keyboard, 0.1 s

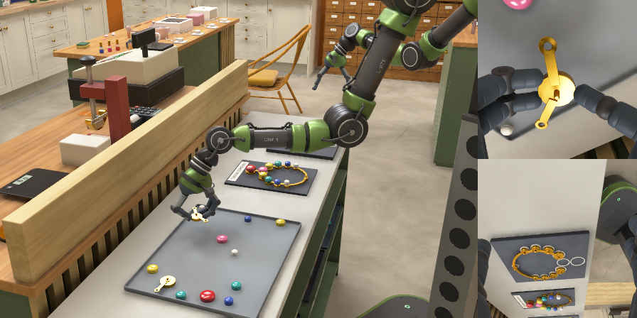R 390 615 2105, -8 97 -25, 95 0 -32, 126, tips 0 -75 146, 12 74 147, -12 74 147. L -118 738 1250, -1 100 0, -87 -1 -48, 26, tips 0 23 129, 12 -20 131, -12 -20 131. Base. Camera 1608, 0 41 91, 100 0 0

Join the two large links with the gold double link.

L> d7 r1 w15 q2 x15
